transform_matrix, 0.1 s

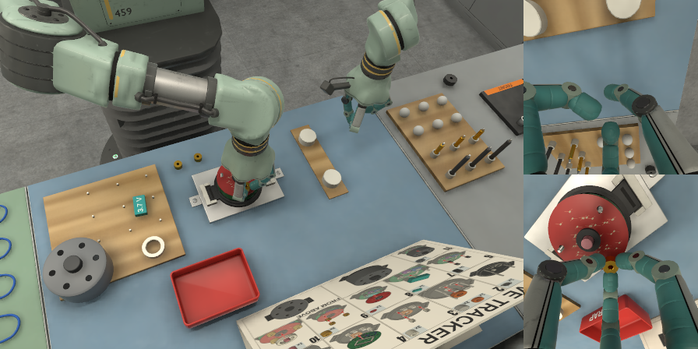R 524 72 67, 0 0 -100, 95 31 0, 13, tips 0 -15 146, 13 7 146, -11 6 145. L 458 358 79, 0 0 -100, -94 -34 -1, 9, tips 0 0 147, 16 -10 108, -16 -10 109. Base. Camera 845 -93 721, -44 27 -86, 40 91 8
right matrix: -0.312 0.950 0.001 0.524 0.950 0.312 0.002 0.072 0.002 0.001 -1.000 0.067; gripper: 0.013; thumb: 0.000 -0.015 0.146; index: 0.013 0.007 0.146; middle: -0.011 0.006 0.145
left matrix: 0.345 -0.939 0.004 0.458 -0.939 -0.345 0.004 0.358 -0.003 -0.005 -1.000 0.079; gripper: 0.009; thumb: 0.000 0.000 0.147; index: 0.016 -0.010 0.108; middle: -0.016 -0.010 0.109
base: 0.000 0.000 0.000

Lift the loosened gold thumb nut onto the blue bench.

right matrix: -0.296 0.955 0.000 0.523 0.955 0.296 0.001 0.072 0.001 0.000 -1.000 0.071; gripper: 0.000; thumb: 0.000 -0.008 0.142; index: 0.005 0.000 0.141; middle: -0.003 0.002 0.141
left matrix: 0.345 -0.939 0.004 0.459 -0.939 -0.345 0.005 0.358 -0.003 -0.005 -1.000 0.079; gripper: 0.010; thumb: 0.000 -0.001 0.147; index: 0.016 -0.010 0.109
